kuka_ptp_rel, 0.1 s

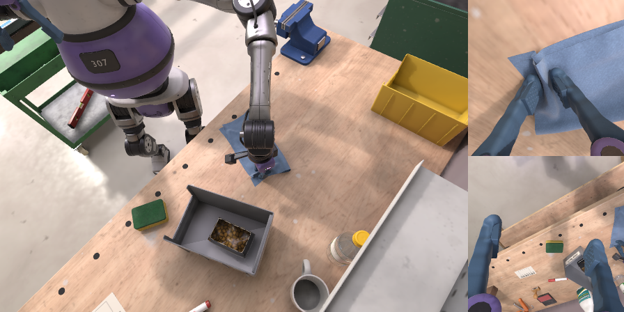R joints 127 5 -83 80 125 -105 82, 374 30 421, 0 0 -100, 0 100 0, 100. L joints 92 54 -117 65 -78 68 -61, 556 492 15, 0 0 -100, -94 -35 0, 12. Torso joints 280. Camera 896 475 783, -46 -7 -89, 6 99 -11

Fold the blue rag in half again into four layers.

L: PTP_REL {A1 -0.03, A2 -0.09, A3 0.02, A4 -0.10, A5 -0.07, A6 -0.12, A7 0.05}
L: GRIP(9.4)
